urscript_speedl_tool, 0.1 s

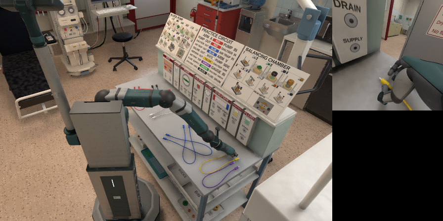R 409 1116 910, 31 87 37, 77 0 -64, 19, tips 17 23 106, 17 70 108, 6 44 74. Base. Camera 1978, 0 64 77, 100 0 0

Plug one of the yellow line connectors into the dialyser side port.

speedl(in_tool([-0.013, -0.004, 0.027, 0.00, 0.00, 0.00]), a=5)
rq_move(208)
set_thumb([0.000, 0.000, 0.000])
set_index([0.000, 0.000, 0.000])
set_middle([0.000, 0.000, 0.000])
set_base([0.000, 0.000, 0.00])
